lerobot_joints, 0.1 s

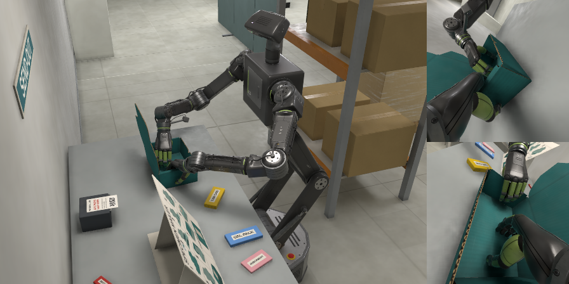R joints 46 16 -47 81 63 -72 -35, 509 -2 17, 2 0 -100, 24 97 1, 59, tips 15 8 124, 21 82 125, 4 82 125, -13 83 122, -28 85 109. L joints 53 53 -68 95 100 -41 -70, 505 169 28, 35 -13 -93, -5 99 -16, 13, tips 7 -36 120, 20 -64 124, 4 -64 123, -13 -65 122, -27 -66 109. Torso joints 460. Base. Camera 792 1600 1119, -25 -81 -53, -95 30 -1
{"right_j1.pos": 46.4, "right_j2.pos": 15.9, "right_j3.pos": -47.3, "right_j4.pos": 80.8, "right_j5.pos": 63.1, "right_j6.pos": -72.2, "right_j7.pos": -34.7, "right_grip.pos": 62, "right_thumb_x.pos": 15.4, "right_thumb_y.pos": 8.1, "right_thumb_z.pos": 124.1, "right_index_x.pos": 20.9, "right_index_y.pos": 82.2, "right_index_z.pos": 125.3, "right_middle_x.pos": 4.1, "right_middle_y.pos": 82.5, "right_middle_z.pos": 124.9, "right_ring_x.pos": -12.5, "right_ring_y.pos": 83.1, "right_ring_z.pos": 121.9, "right_little_x.pos": -27.7, "right_little_y.pos": 85.1, "right_little_z.pos": 109.2, "left_j1.pos": 52.8, "left_j2.pos": 53.4, "left_j3.pos": -68.0, "left_j4.pos": 94.6, "left_j5.pos": 100.2, "left_j6.pos": -41.3, "left_j7.pos": -70.4, "left_grip.pos": 14, "left_thumb_x.pos": 7.3, "left_thumb_y.pos": -35.6, "left_thumb_z.pos": 120.4, "left_index_x.pos": 20.5, "left_index_y.pos": -63.8, "left_index_z.pos": 124.4, "left_middle_x.pos": 4.0, "left_middle_y.pos": -64.2, "left_middle_z.pos": 122.9, "left_ring_x.pos": -12.6, "left_ring_y.pos": -64.9, "left_ring_z.pos": 121.7, "left_little_x.pos": -27.4, "left_little_y.pos": -66.3, "left_little_z.pos": 109.3, "t1.pos": 460.0, "forward.pos": 0.0, "left.pos": 0.0, "turn_left.pos": 0.0}

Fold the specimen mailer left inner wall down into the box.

{"right_j1.pos": 45.1, "right_j2.pos": 16.0, "right_j3.pos": -47.4, "right_j4.pos": 79.8, "right_j5.pos": 63.1, "right_j6.pos": -71.0, "right_j7.pos": -36.2, "right_grip.pos": 46, "right_thumb_x.pos": 15.0, "right_thumb_y.pos": 12.8, "right_thumb_z.pos": 124.0, "right_index_x.pos": 21.4, "right_index_y.pos": 81.1, "right_index_z.pos": 124.9, "right_middle_x.pos": 4.0, "right_middle_y.pos": 82.0, "right_middle_z.pos": 125.7, "right_ring_x.pos": -12.5, "right_ring_y.pos": 82.7, "right_ring_z.pos": 121.9, "right_little_x.pos": -27.6, "right_little_y.pos": 84.5, "right_little_z.pos": 109.2, "left_j1.pos": 53.1, "left_j2.pos": 52.5, "left_j3.pos": -67.9, "left_j4.pos": 92.7, "left_j5.pos": 101.7, "left_j6.pos": -43.3, "left_j7.pos": -70.9, "left_grip.pos": 11, "left_thumb_x.pos": 8.3, "left_thumb_y.pos": -36.9, "left_thumb_z.pos": 119.8, "left_index_x.pos": 20.5, "left_index_y.pos": -62.2, "left_index_z.pos": 123.9, "left_middle_x.pos": 4.1, "left_middle_y.pos": -63.6, "left_middle_z.pos": 122.4, "left_ring_x.pos": -12.6, "left_ring_y.pos": -65.1, "left_ring_z.pos": 121.7, "left_little_x.pos": -27.4, "left_little_y.pos": -66.7, "left_little_z.pos": 109.2, "t1.pos": 459.5, "forward.pos": 0.2, "left.pos": 0.2, "turn_left.pos": 0.0}
